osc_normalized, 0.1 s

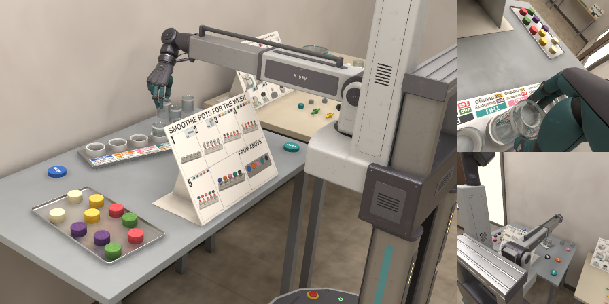R 754 121 156, 0 -1 -100, -29 96 -1, 46, tips 14 17 122, 23 79 123, 7 75 123, -8 28 64, -17 31 56. Base. Camera -559 1575 914, 51 -74 -44, -80 -60 6

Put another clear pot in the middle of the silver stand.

[0.030, 0.113, -0.002, 0.001, 0.002, 0.018, 0.34, 0.000, 0.000, 0.000, 0.000, 0.000, 0.000, 0.000, 0.000, 0.000, 0.000, 0.000, 0.000, 0.000, 0.000, 0.000, 0.000, 0.000, 0.000]
